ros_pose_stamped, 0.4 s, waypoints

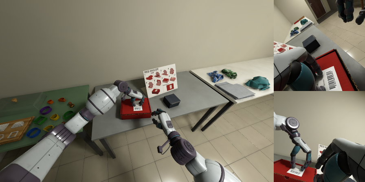R 501 -121 958, 63 34 -70, 75 -5 66, 16, tips 21 40 153, 30 75 155, 6 76 155. L 678 -6 884, 1 -2 -100, -24 97 -2, 31, tips 21 -33 153, 30 -84 155, 6 -84 155. Base. Head 0 42. Camera 153 0 1519, 74 0 -67, 0 -100 0
right_pose: {position: {x: 0.5011, y: -0.1214, z: 0.9581}, orientation: {x: 0.625, y: 0.677, z: 0.368, w: 0.126}}
right_gripper: {position: 0.0156}
right_thumb: {thumb_x: 0.0214, thumb_y: 0.0398, thumb_z: 0.1534}
right_index: {index_x: 0.0302, index_y: 0.0755, index_z: 0.1550}
right_middle: {middle_x: 0.0062, middle_y: 0.0761, middle_z: 0.1547}
left_pose: {position: {x: 0.6785, y: -0.0057, z: 0.8843}, orientation: {x: -0.120, y: 0.993, z: -0.012, w: 0.001}}
left_gripper: {position: 0.0305}
left_thumb: {thumb_x: 0.0208, thumb_y: -0.0331, thumb_z: 0.1525}
left_index: {index_x: 0.0297, index_y: -0.0842, index_z: 0.1548}
left_middle: {middle_x: 0.0056, middle_y: -0.0839, middle_z: 0.1549}
base: {forward: 0.0000, left: 0.0000, turn_left: 0.000}
head: {pan: -0.002, tilt: 0.735}

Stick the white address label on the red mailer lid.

right_pose: {position: {x: 0.5020, y: -0.1215, z: 0.9578}, orientation: {x: 0.625, y: 0.677, z: 0.368, w: 0.125}}
right_gripper: {position: 0.0161}
right_thumb: {thumb_x: 0.0213, thumb_y: 0.0395, thumb_z: 0.1536}
right_index: {index_x: 0.0302, index_y: 0.0748, index_z: 0.1545}
right_middle: {middle_x: 0.0063, middle_y: 0.0762, middle_z: 0.1548}
left_pose: {position: {x: 0.6776, y: -0.0049, z: 0.8893}, orientation: {x: -0.120, y: 0.993, z: -0.016, w: 0.001}}
left_gripper: {position: 0.0320}
left_thumb: {thumb_x: 0.0222, thumb_y: -0.0310, thumb_z: 0.1546}
left_index: {index_x: 0.0296, index_y: -0.0838, index_z: 0.1547}
left_middle: {middle_x: 0.0056, middle_y: -0.0831, middle_z: 0.1539}
base: {forward: 0.0000, left: 0.0001, turn_left: 0.000}
